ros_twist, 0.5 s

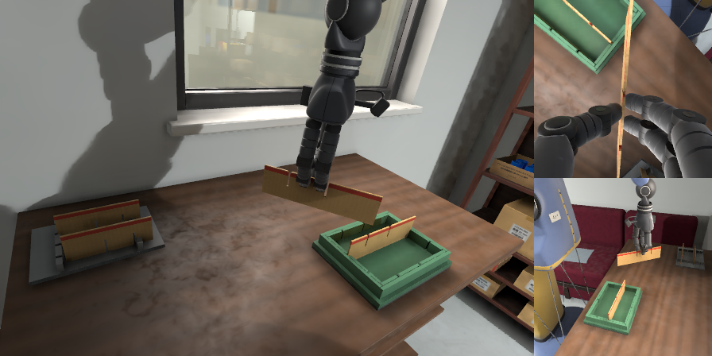R 593 -77 210, 0 2 -100, -57 82 2, 0, tips 0 -11 176, 15 10 177, -15 10 178. Camera 264 282 447, 70 -54 -46, -56 -82 11

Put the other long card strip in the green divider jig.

twist: {linear: {x: -0.094, y: -0.129, z: -0.015}, angular: {x: 0.00, y: 0.00, z: 0.64}}
gripper: {position: 0.000}
thumb: {thumb_x: 0.000, thumb_y: 0.000, thumb_z: 0.000}
index: {index_x: 0.000, index_y: 0.000, index_z: 0.000}
middle: {middle_x: 0.000, middle_y: 0.000, middle_z: 0.000}
